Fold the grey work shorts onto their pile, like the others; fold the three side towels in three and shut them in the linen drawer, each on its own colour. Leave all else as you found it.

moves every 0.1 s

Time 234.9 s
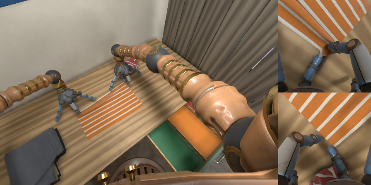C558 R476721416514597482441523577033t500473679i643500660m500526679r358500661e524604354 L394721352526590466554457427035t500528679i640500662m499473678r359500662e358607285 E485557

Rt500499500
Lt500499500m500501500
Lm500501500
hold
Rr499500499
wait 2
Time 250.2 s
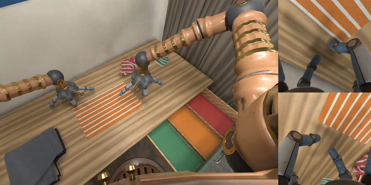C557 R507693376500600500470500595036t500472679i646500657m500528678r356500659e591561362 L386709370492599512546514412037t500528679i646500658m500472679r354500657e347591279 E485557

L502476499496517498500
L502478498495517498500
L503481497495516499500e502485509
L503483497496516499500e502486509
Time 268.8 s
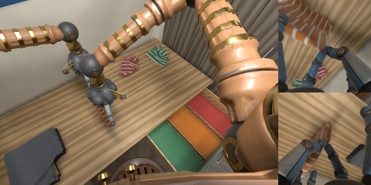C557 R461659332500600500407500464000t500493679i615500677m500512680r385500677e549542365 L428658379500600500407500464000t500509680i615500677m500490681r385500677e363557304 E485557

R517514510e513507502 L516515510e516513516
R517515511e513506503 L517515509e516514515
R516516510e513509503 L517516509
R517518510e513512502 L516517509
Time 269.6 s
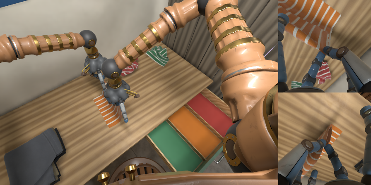C558 R475674342500600500407500464000t500493679i615500677m500512680r385500677e561549366 L441674389500600500407500464000t500509680i615500677m500490681r385500677e376569315 E485557

R516516508 L515516508
R516518508 L515516507e519512511
R515519507 L516515507
R513518508 L515516507
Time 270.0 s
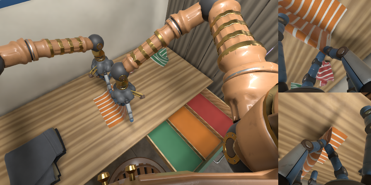C558 R482683346500600500407500464000t500493679i615500677m500512680r385500677e566555366 L448682393500600500407500464000t500509680i615500677m500490681r385500677e384574320 E485557

R512517507e506510500 L514517507
R510513505 L511513506
R507509503 L507509503
R504505501 L504504500
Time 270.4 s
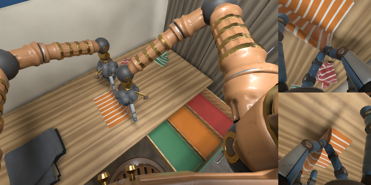C558 R486689349500600500407500464000t500493679i615500677m500512680r385500677e569558366 L453688396500600500407500464000t500509680i615500677m500490681r385500677e389579322 E485557

hold
hold
hold
hold
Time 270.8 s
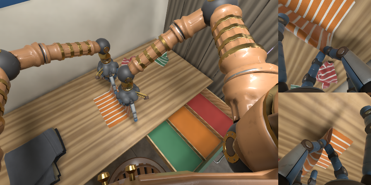C558 R487690349500600500407500464000t500493679i615500677m500512680r385500677e569558366 L453689396500600500407500464000t500509680i615500677m500490681r385500677e390580322 E485557

hold
R499499499 L499499499
hold
hold
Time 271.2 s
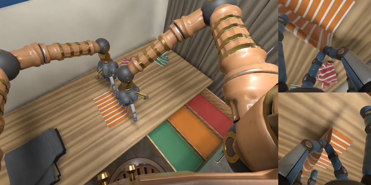C558 R486690349500600500407500464000t500493679i615500677m500512680r385500677e569558366 L453689396500600500407500464000t500509680i615500677m500490681r385500677e389580322 E485557

hold
hold
R496500496501500499500 L495500497501500499500
R491501492501501497500 L490501494501500498500
R485501487502501496500 L484503490502501496500e482502490
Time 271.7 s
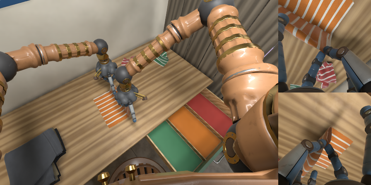C558 R484690348502600501407502464000t500493679i615500677m500512680r385500677e565559367 L451689395501600501407501464000t500509680i615500677m500490681r385500677e386580320 E485557

R481501484503500495500 L480505487503501495500
R481504485504500495500e461505500 L479506487504500495500
R482507487504500495500 L482508488504500495500
R484511488503500495500 L484511488503500495500
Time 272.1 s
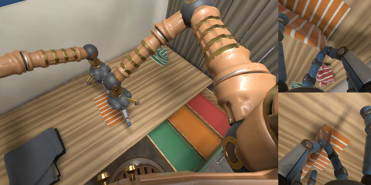C558 R477691342509599506407511465000t500493679i615500677m500512680r385500677e550560367 L443691390509599506407510465000t500509680i615500677m500490681r385500677e375581313 E485557

R485514488503500495500 L485514489503500495500
R485514489504500495500 L486515489503500495500e482514481
R485513488504501495500 L485513488504501495500e483512480
R484513488504501495500 L484513488504501495500e482514478
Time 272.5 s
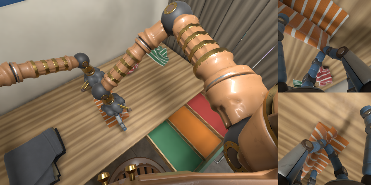C558 R470698337517598511408520467000t500493679i615500677m500512680r385500677e534567365 L436699386516598511408519467000t500509680i615500677m500490681r385500677e365586303 E485557

R484515488504500495500 L484514487504500494500e483516478
R485515490504500495500 L486515488503500494500
R486514491504500495500 L486514491503500495500
R488516490504500495500 L486516491504500495500
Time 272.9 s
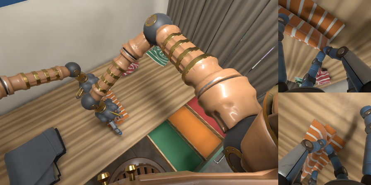C557 R463705334526595516410530468000t500493679i615500677m500512680r385500677e519574360 L430705381525596516410529468000t500509680i615500677m500490681r385500677e358593293 E485557

R488518489503500495500e468517484 L486517490504500495500
R486517489503500495500 L486517490504500495500
R486516489504500495500 L487517491504500495500
R488516490504500496500 L488517491503500495500
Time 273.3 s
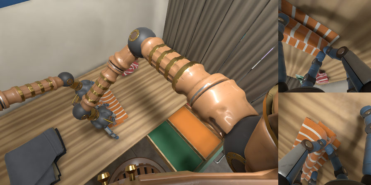C557 R457713329534592521413539470000t500493679i615500677m500512680r385500677e505583352 L423714378532592522412538470000t500509680i615500677m500490681r385500677e354602282 E485557

R489516491503500497500 L489515491502500496500
R492513493502500498500 L491512492502500497500
R495508495e493514492 L494508494
R498503497501499500500e498510497 L498504497
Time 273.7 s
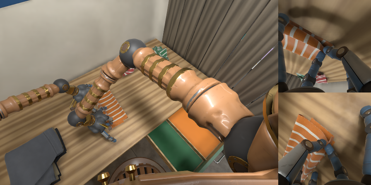C557 R453719327538590523414543472000t500493679i615500677m500512680r385500677e499589347 L419720375537590524414543472000t500509680i615500677m500490681r385500677e352607276 E485557

Le501501502
R501499499
L501498499
hold
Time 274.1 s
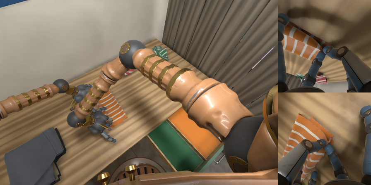C557 R453719326537590524415543471000t500493679i615500677m500512680r385500677e498590347 L419720375537590524414543472000t500509680i615500677m500490681r385500677e352607276 E485557

hold
hold
R503495501499501502500 L506493501499500501500
R506489503497501504500 L511487503498500504500
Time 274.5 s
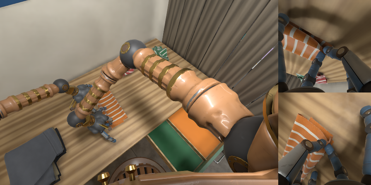C557 R453718327536590523414542471000t500493679i615500677m500512680r385500677e500589348 L420719375536590523414542471000t500509680i615500677m500490681r385500677e352606277 E485557

R511484508496500506500 L516481507497500506500
R516481511495500508500 L519477510496500508500e511476532
R519478512495500508500 L520476512495500508500e515475536
R520476512495500508500 L520477513495500508500e519479535
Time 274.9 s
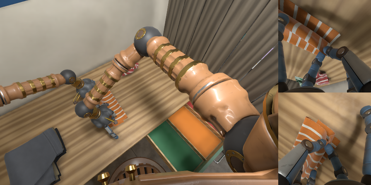C557 R458710331526595517410531469000t500493679i615500677m500512680r385500677e514581357 L426710379526595518410531469000t500509680i615500677m500490681r385500677e356596289 E485557

R520476512495500507500 L520478512495500507500e521482533
R520477513495500507500 L521478511495500507500
R521479514495500507500 L521477511495500508500
R522480514495501507500e546483511 L522476512495500508500
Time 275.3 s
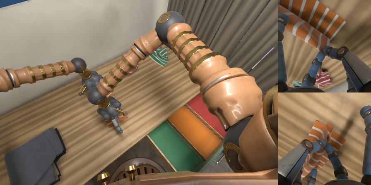C557 R467700337515598510407517467000t500493679i615500677m500512680r385500677e535572365 L434700384515598511407518467000t500509680i615500677m500490681r385500677e365587303 E485557

R523481513495501507500 L524478513495500507500
R523482514495500507500 L523481514496500507500
R524485514495500506500 L523485515496500507500
R524488515496500505500e542489501 L522487516497500506500e535493527
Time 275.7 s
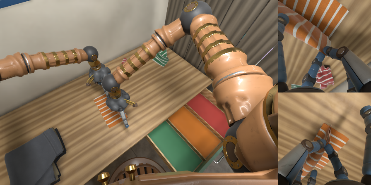C558 R476693343505600503406505466000t500493679i615500677m500512680r385500677e556566367 L444693391505600504406506466000t500509680i615500677m500490681r385500677e378582315 E485557

R520492513498500504500 L518491513498501504500e530495521
R514495509498500502500 L513494509498500502500
R507498504 L507496504499500501500
hold
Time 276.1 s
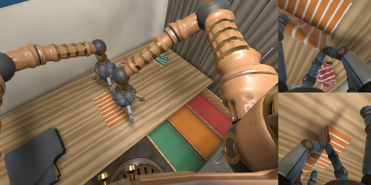C558 R482691347500600500406500466000t500493679i615500677m500512680r385500677e566562367 L449690395501600500406501466000t500509680i615500677m500490681r385500677e386580321 E485557

L499499499
hold
hold
hold
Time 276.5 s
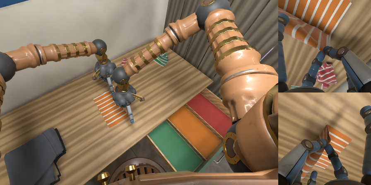C558 R482691347501600500406501466000t500493679i615500677m500512680r385500677e566562367 L450690395501600501406501467000t500509680i615500677m500490681r385500677e387580321 E485557

hold
hold
hold
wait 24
R499501499501500500500 L498502499
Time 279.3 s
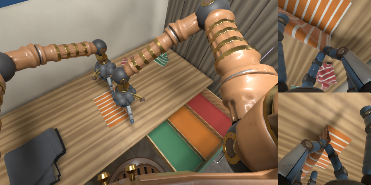C558 R482691347501600500406501466000t500493679i615500677m500512680r385500677e566562367 L449690395501600501406501467000t500509680i615500677m500490681r385500677e386580321 E485557

R498504500 L496506500501500500500
R496508499502500499500 L495510500502500499500
R495511497502500498500 L494513499502500497500
R493512496503500497500 L493514497502500496500
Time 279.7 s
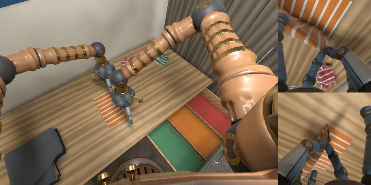C558 R480694347502600502406503466000t500493679i615500677m500512680r385500677e562565367 L447694396503600502406503467000t500509680i615500677m500490681r385500677e384583319 E485557

R491512495503500496500 L492512495503499496500
R491512494503500495500 L491511493503500496500e488509490
R491511493503500495500 L491510493503500496500e487508489
R490510492504500496500 L491510493503500495500e486511488
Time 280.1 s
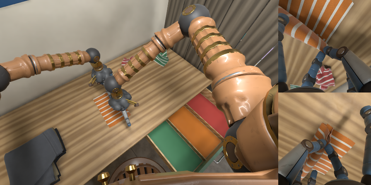C558 R477700345509599506406511467000t500493679i615500677m500512680r385500677e551569367 L444700394509599507406510467000t500509680i615500677m500490681r385500677e379586314 E485557

R490509492504500496500 L492510491503500495500
R491509492503500496500 L491510492503500496500
R492510492502500496500e475508496 L490510492503500496500
R491510492502500496500 L490510492503500496500
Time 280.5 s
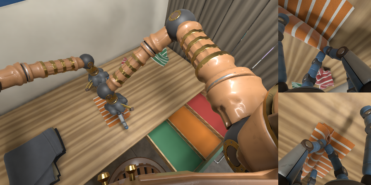C558 R473704342516598510407518467000t500493679i615500677m500512680r385500677e540572365 L440704391516598511407518467000t500509680i615500677m500490681r385500677e371590308 E485557

R491509493503500497500 L491509493503500497500
R493507494502500498500 L494508493502500497500
R495505496502500498500 L496505495
L499502498
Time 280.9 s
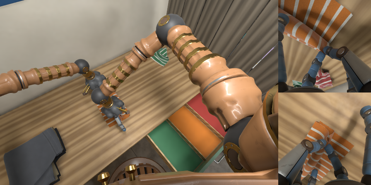C557 R469707340520597514408523468000t500493679i615500677m500512680r385500677e532576364 L437707388520597514408523468000t500509680i615500677m500490681r385500677e367594303 E485557

hold
R501499499 L501499499
hold
hold
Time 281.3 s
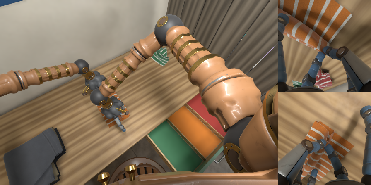C558 R469707340520597514408524468000t500493679i615500677m500512680r385500677e531576363 L436708388520597514408523468000t500509680i615500677m500490681r385500677e367594302 E485557

hold
R498502497500500499500 L498502497501500499500
R495506493501500498500 L495505494502500497500
R491509490502499496500 L490509490502500496500e491509486
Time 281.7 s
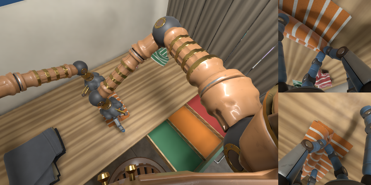C558 R467708339522597514408525468000t500493679i615500677m500512680r385500677e528577362 L435709387522596515409526468000t500509680i615500677m500490681r385500677e365595300 E485557

R489512487502499495500 L487511488503500495500e489510482
R487512487503500495500 L486510488503500495500
R486512488504500495500 L485509487503500495500
R486511489504500495500 L486509487504500495500
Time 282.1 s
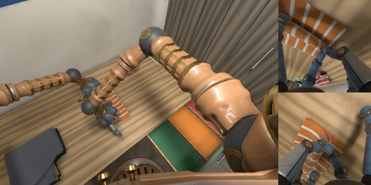C557 R462715334529594518411534469000t500493679i615500677m500512680r385500677e515584357 L429715383529594519411534470000t500509680i615500677m500490681r385500677e359601291 E485557

R487510487504500495500 L486509487504500495500
R486509486504500496500e470512481 L485509488503500495500
R485508486503500496500e471510481 L485508489503500495500
R487504489502500497500 L488506490502499496500
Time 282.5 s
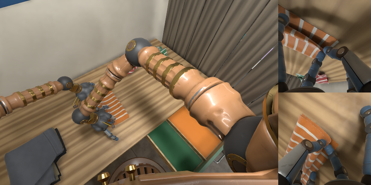C557 R455720329536590523414542471000t500493679i615500677m500512680r385500677e502590349 L422719378536590524414542472000t500509680i615500677m500490681r385500677e354607279 E485557

R491501491501499498500 L492504492502499498500
R496500496501499499500 L497501496501500499500
hold
L502499499
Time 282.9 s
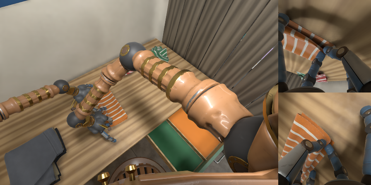C557 R453720327538589524415545471000t500493679i615500677m500512680r385500677e498591346 L420720376538589526415545472000t500509680i615500677m500490681r385500677e353609275 E485557

hold
hold
hold
R501499499
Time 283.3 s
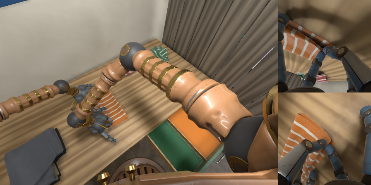C557 R453720327538589525415544471000t500493679i615500677m500512680r385500677e498591346 L420720376538589525415545472000t500509680i615500677m500490681r385500677e353609275 E485557

hold
Rt500507495i503500498m500487492r497500499 Lt500492495i503500499m500514492r497500499
R501498499t500497498i515500492m500497496r486500493 L501497499t500501497i514500493m500502495r485500492
R500497499t500485500i522500488m500509498r475500485 L501496498t500513500i522500487m500490498r479500488
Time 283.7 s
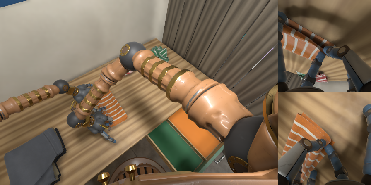C557 R453719327538589525415544471001t500491678i624500673m500511678r376500673e498591346 L420720376538589525415545472001t500510678i624500673m500490679r376500673e352608275 E485557

R500496499t500483501i521500487m500513500 L500495498t500516500m500485499r480500487
R500496498i515500489m500514502r484500488 L500496498i516500489m500485501r484500489
Rt500495500i506500495m500508501r491500493 Li510500492m500492501r489500491
Ri508500493 Lt500501500i507500494
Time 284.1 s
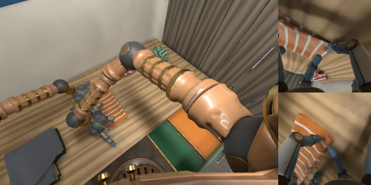C557 R452718327538589525415544471030t500475679i642500661m500525679r355500658e498591346 L419719375538589525415545472030t500525679i643500660m500476678r356500659e352608275 E485557

Ri505500496 L501499499
Li503500497
Li503500497
Li503500497
R502499499 L502499499i503500497
Li503500497
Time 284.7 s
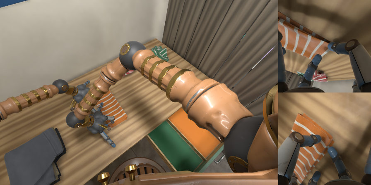C557 R452718326538589525415544471030t500475679i646500658m500525679r354500658e498591346 L419719375538589525415545472030t500525679i639500664m500475679r354500658e352608274 E485557

Li503500497
hold
hold
R498493497t500494500m500506500 L499492497t500505500m500494500e498495501
R494485495500501500500t500493500m500507500 L497484495t500507500i506500495m500493500e494489498
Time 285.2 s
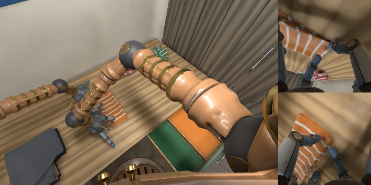C557 R451716326538589524415544471036t500472679i646500658m500528678r354500658e498590346 L419717375538589526415545472035t500528679i637500665m500473678r354500658e351607274 E485557

R494479495500503502500 L491477493500500501500e491485495
R496477496500505504500 L488474490499500502500
R500479500500509506500 L486475488498500504500i505500496
R504482502500513508500 L487478487497500505500i505500496
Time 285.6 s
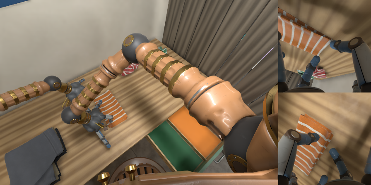C557 R450708325534592521409538481044t500468679i646500657m500532679r354500658e501585350 L413707370534591524413540471044t500532679i641500662m500469679r354500657e346598271 E485557

R507484504500514509500e523488516 L488480487496500506500i505500496
R508486503500514510500 L488481487496499506500i504500496e494476502
R507487503500514510500 L488482487496499505500
R507489504500514509500 L488483487496500506500i503500497
